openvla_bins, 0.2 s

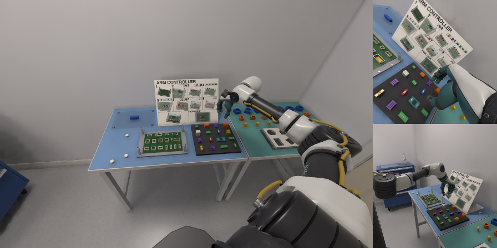R 197 -58 782, -6 78 62, -35 -60 72, 41, tips 15 19 124, 23 75 126, 6 75 125, -10 40 66, -22 39 59. Base. Head -36 40. Camera 687, 3 -74 -68

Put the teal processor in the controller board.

129 147 140 127 137 135 110 128 128 128 128 128 128 128 128 128 128 128 128 128 128 128 128 128 128 128 128
